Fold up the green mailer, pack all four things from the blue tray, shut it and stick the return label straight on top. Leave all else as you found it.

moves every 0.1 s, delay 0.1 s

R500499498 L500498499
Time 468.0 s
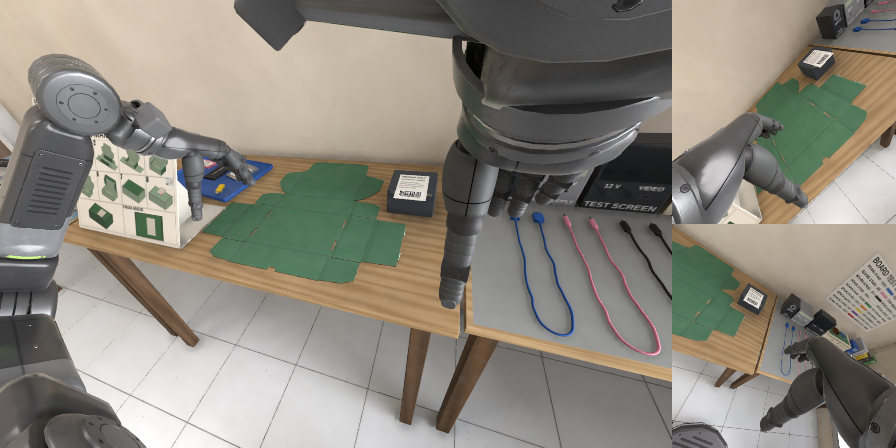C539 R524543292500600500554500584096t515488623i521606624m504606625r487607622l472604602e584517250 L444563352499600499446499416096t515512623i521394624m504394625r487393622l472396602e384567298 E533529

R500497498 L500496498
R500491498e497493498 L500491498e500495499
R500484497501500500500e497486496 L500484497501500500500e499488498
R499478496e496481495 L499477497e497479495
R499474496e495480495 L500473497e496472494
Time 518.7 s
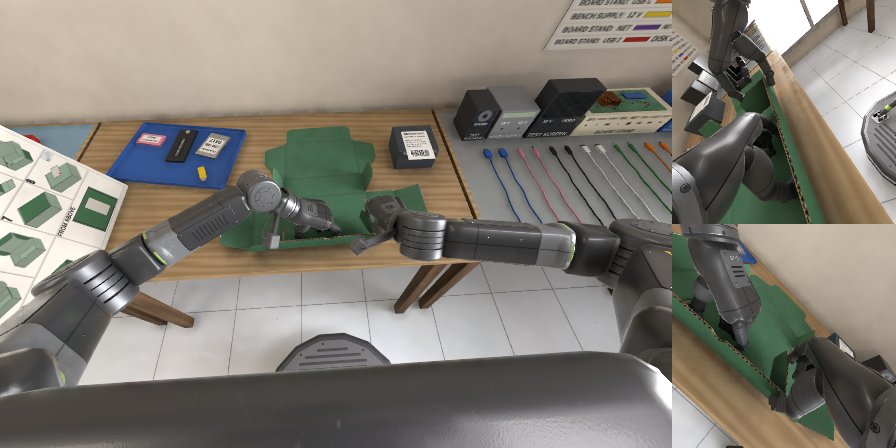C559 R523643333496599514472486595028t515517624i515577625m506544574r490540566l478539560e610589289 L491655332500600502401500488042t514492619i515413621m506457574r490460566l479461559e407604283 E497558

hold
R499501501t500501500i500495500
R494502500t500500501i500490500
R490503499t501512499i501490499m500500499r500500499l501500499
R488503498499501501500t502526494i503480494m500500497r500500497l501500497
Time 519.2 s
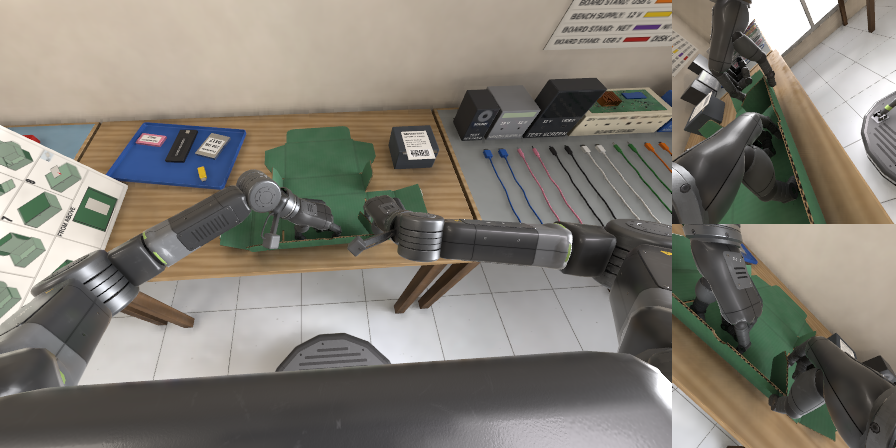C559 R521644333496599514472486595024t515518625i515570625m506543574r490540566l479539560e608591289 L491655332500600502401500488041t514491619i515413621m506457574r490460566l479461559e406604283 E497558

R488503498t503529492i503479493m500500497
R487502499500501500500m500500497r500500497l501500497
R489501500m500500497r500500497l501500497
Rt503516495i501488496m500500497
Rt504512497i501491498m500500497r500500497l500500498 Li501493500
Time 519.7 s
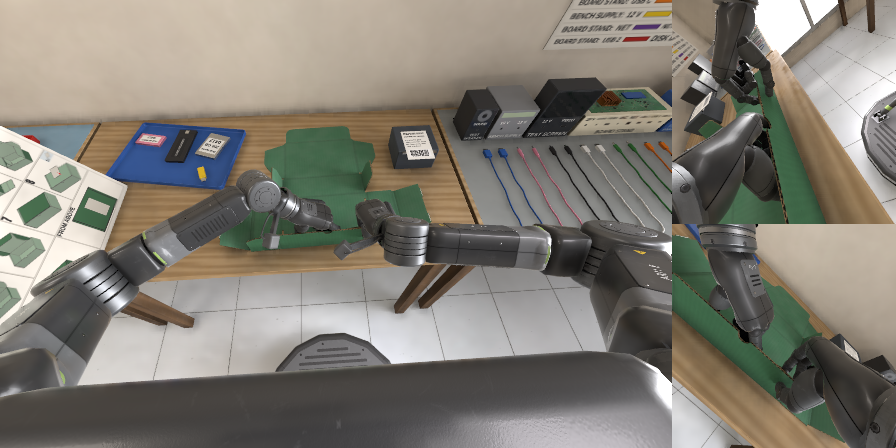C559 R517645331497599514474486596000t513536621i517555621m506544569r490540561l479539555e604594291 L491655332500600502401500488041t514491619i515414621m506457574r490460566l479461559e406604283 E497558

Rt504508499i501496500m500500497l500500498
Rt504504500i500500501m500500497r500501497l500500498
Rt504501500i500503501m500500497l500501498 Lt499499500i502493501
Rt503498501i499504501r500501498
R500500502t501501501i499501501m500501499
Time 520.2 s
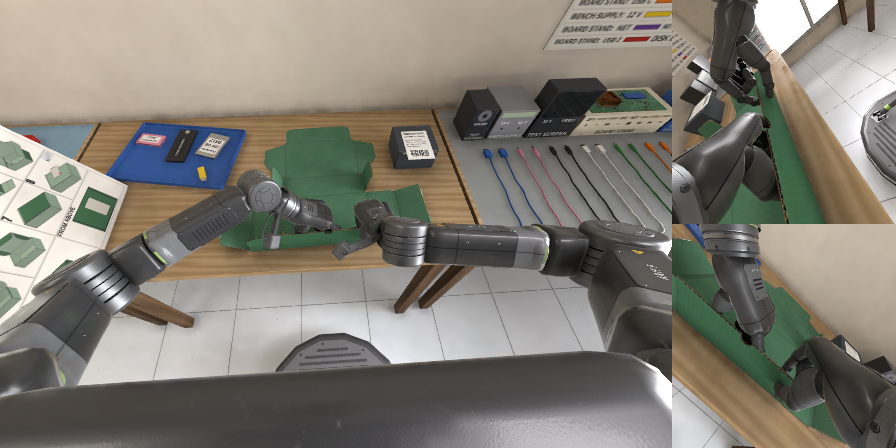C559 R516645331496599513474486595002t516535623i516559624m506544564r490541558l479540552e604594291 L491655332499600502401499488041t514490619i515412620m506457574r490460566l479461559e407604283 E497558

R506498502t500501500i500498500r500500501 Lt499500500
R513494503500499500500t499502499i501497499m500500501l500499501
R517486502501496501500t499500499i501499499
R516477500502492501500t498500499i500501499
R516472498502488501500t499499499i500502500 Lt498501501
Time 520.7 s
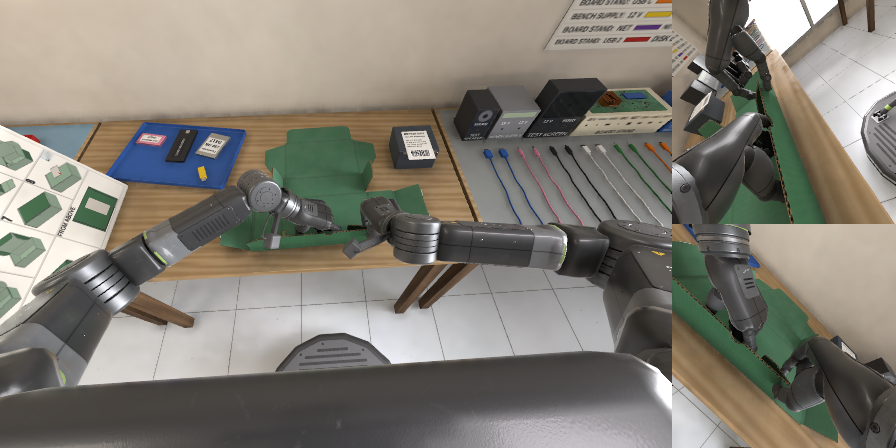C559 R521640331495599515469485594005t516532623i516560624m507544565r490541559l478539553e611589288 L491655332499600502401500488041t514490619i515413620m506457574r490460566l479461559e407604283 E497558

R517471498502485501500t499496499i500505500m500500501e530467488 Li501493502
R522476503503480502500t499491501i499509502m500499505r500499504l500500503e535461479
R527483508503476504500t500491501i499509501e536458472
R531488511503473504500t500494501i499507501m500500506l501499503
R531490512504473505500t500497501m500500502r500500502l501500502
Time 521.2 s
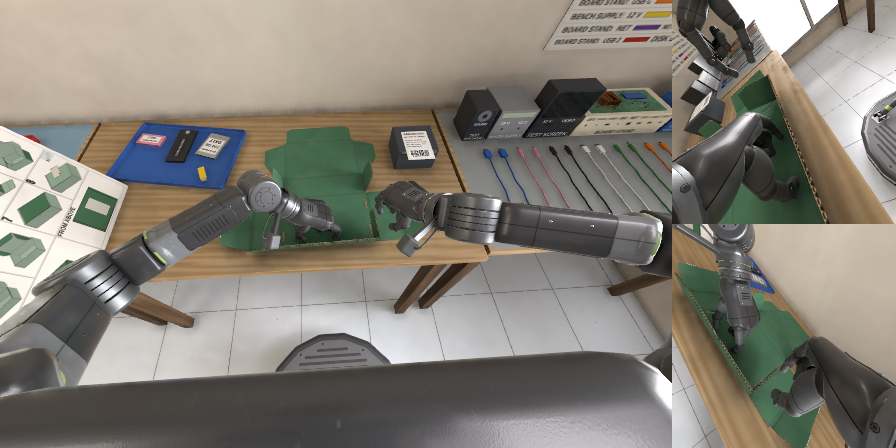C559 R532629332486598516439478576019t515523624i516570625m507543570r491540562l479539556e626571278 L491655332500600502401500488041t514491619i515414621m506457574r490460566l479461559e406604283 E497558

R524491511503478505500m500501504r500500502 Lt498501500
R516494509502486504500i500501500r500500502l500500502e507475494
R511497506501490502500r500500502e503479500
R510498506501491501500l500500502 Lt499500500i502491500
R510498506501492501500r499500501 Li502490500
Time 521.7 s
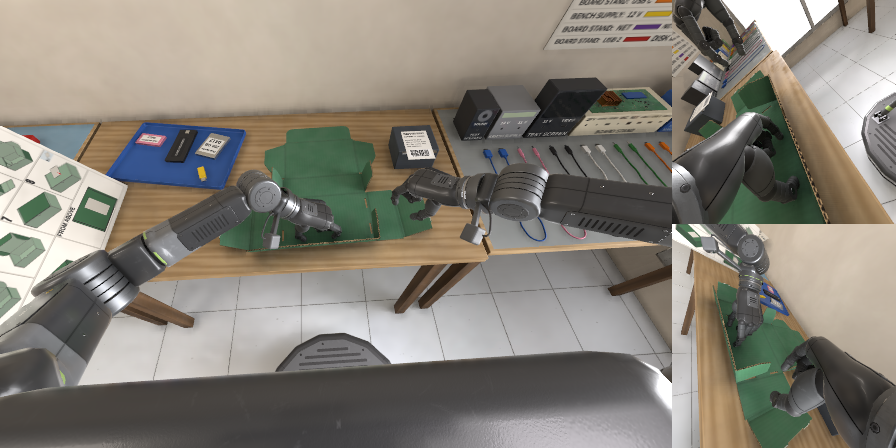C559 R541625335476596516422471555022t515521625i515572625m507544574r491540565l479539559e631558274 L491655332500600502401500488041t513491619i515414621m506457574r490460566l479461559e406604283 E497558

R510498506501492501500
R510499507501491501500
R510500509501489502500
R510501510501486503500
R511501510501484504500
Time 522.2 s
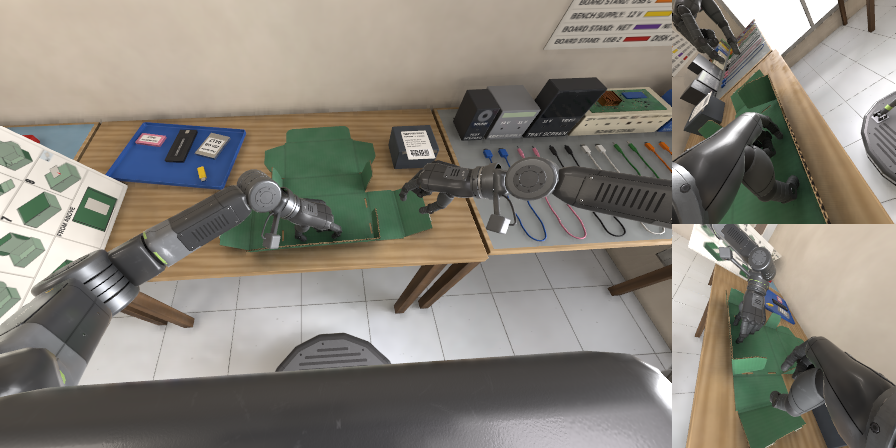C559 R546625338471595513415469542022t515521625i515572625m507544574r490540566l479539559e631558273 L491655332499600502401500488041t514491619i515413621m506457574r490460566l479461559e406604283 E497558

R512501512501481505500
R515502516501476505500 Li501490501
R518505518501473506500
R519508518501473506500
R520518514501479505500
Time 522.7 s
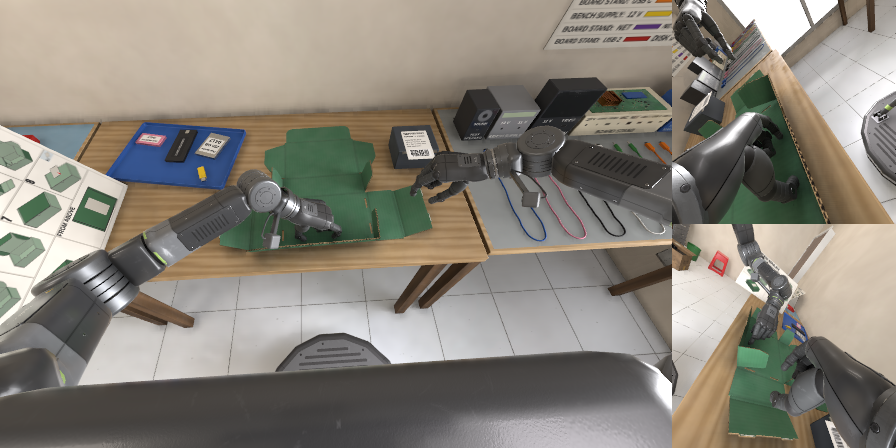C559 R554627345459591500409459501022t515521625i515572625m507544574r490540566l479539559e625568281 L491655332499600502401500488041t514491619i515413621m506457574r490460566l479461559e406604282 E497558

R521531509501488502500e483526515
R519541505500495500500e486528506
R513544503e486527504
R506540502e486526504
R501538501
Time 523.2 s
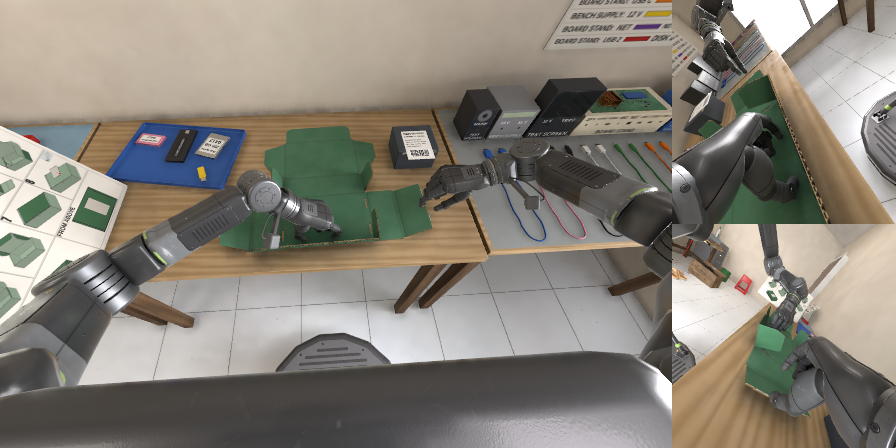C559 R561646346457590497410457495022t515521625i515572625m507544574r490540566l479539559e617581286 L491655332499600502401500488041t514491619i515413621m506457574r490460566l479461559e406604282 E497558

R499529501
R498515501
Li501489501
Rt500499500 Li501489502
hold
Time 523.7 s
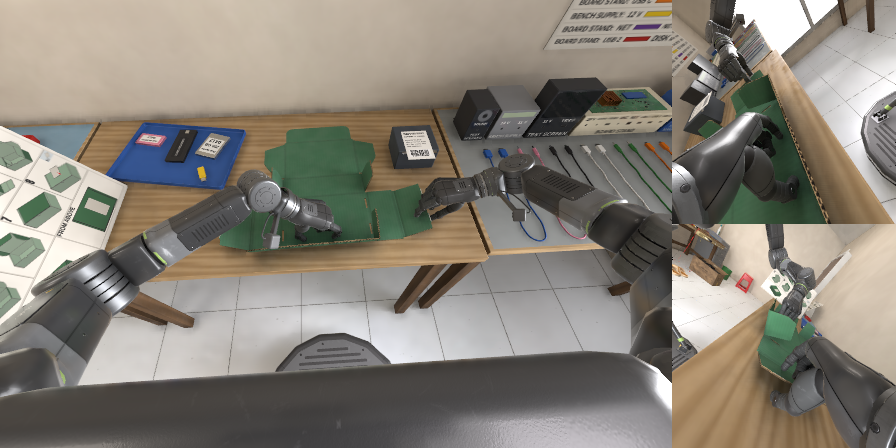C559 R561652346458591497410458495021t514522624i515572625m507544574r490540566l479539559e614585287 L491655332500600502401500488041t514491619i515413621m506457574r490460566l479461559e406604283 E497558

R499501501
R494500501
R488500500t501499500 Li501488500
R484501499
R484500499t501499500
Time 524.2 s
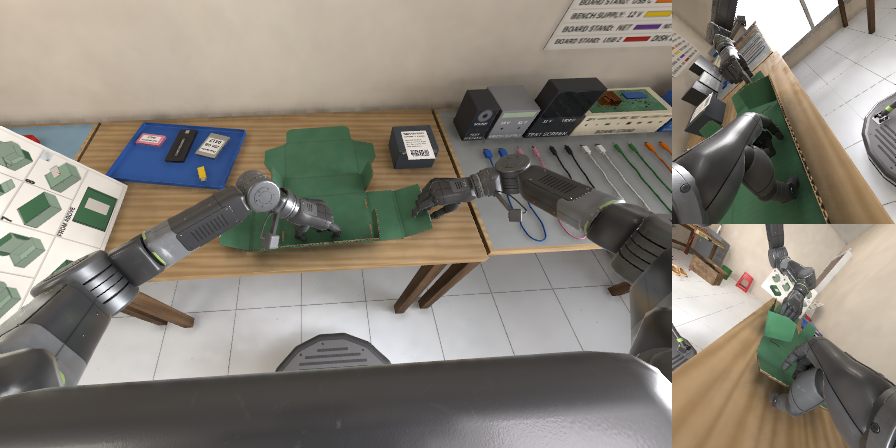C559 R557652346458591497409458495022t515522624i515572625m507544574r490540566l479539559e614585287 L491655332501600502401501489041t514491619i515413622m506457574r490460566l479461559e406604282 E497558

R488495500 Li501488500
R493490500
R496486501
R497485500
R494486500500500498500 Li501488499
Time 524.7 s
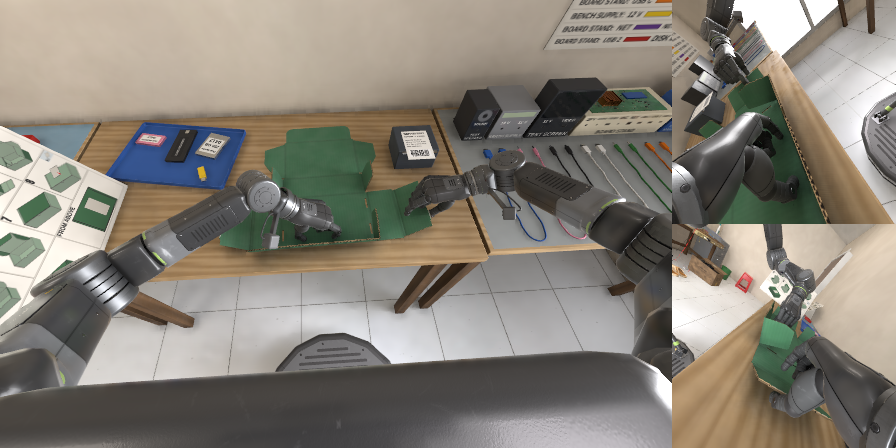C559 R553647345458591497409458495023t516520624i515572625m507544574r490540566l479539559e616583286 L491655332500600502401501489041t514491619i515413621m506457574r490460566l479461559e406604282 E497558

R492487500500500495500t499500500
R494492500
R497496501t499501500
hold
hold
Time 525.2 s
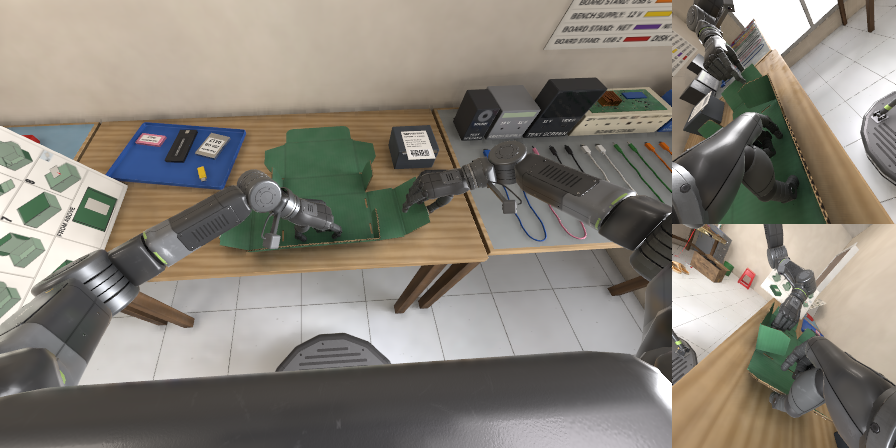C559 R551644345462593498408462495023t515520624i515572625m507544574r490540566l479539559e617581286 L491655332499600502401499488041t514490619i515412620m506457574r490460566l479461559e406604283 E497558

Li501488501
Ri499499500
Rt501500500i499497500
Ri500496500 Li501488501
Ri500496500
Ri500496500
Ri500496500
